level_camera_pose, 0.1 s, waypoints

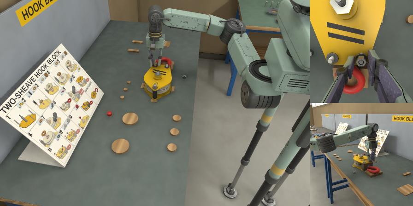R 0 673 1028, 0 100 -1, -99 0 17, 26. Base. Camera 1603, 0 68 73, 100 0 0
R500668507500600499401500517026 B500500500

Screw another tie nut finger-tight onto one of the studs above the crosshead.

R500668507500600499403500475011
